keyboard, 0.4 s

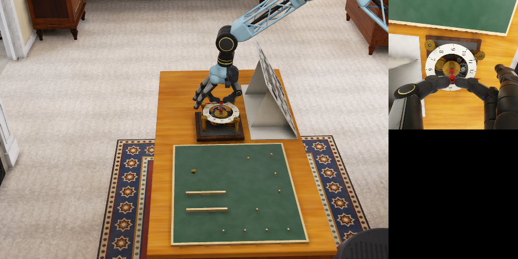R 98 1070 1582, -6 100 0, -100 -6 -6, 8, tips 0 -19 158, 30 101 173, 0 13 160, -30 100 174. Camera 1205, -1 61 79, 100 1 0

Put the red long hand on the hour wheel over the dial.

> f8 w1 x8
